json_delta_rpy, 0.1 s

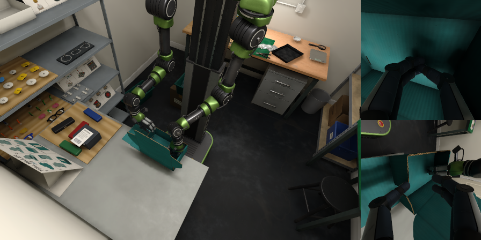R 402 -118 908, 7 77 -64, -5 64 77, 44, tips 0 -31 146, 12 30 147, -12 30 147. L 441 59 817, 16 -29 -94, 7 96 -28, 0, tips 0 -4 141, 12 -1 142, -12 0 145. Base. Camera 959 331 1979, -55 -24 -80, -48 88 6

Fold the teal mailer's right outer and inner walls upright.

{}
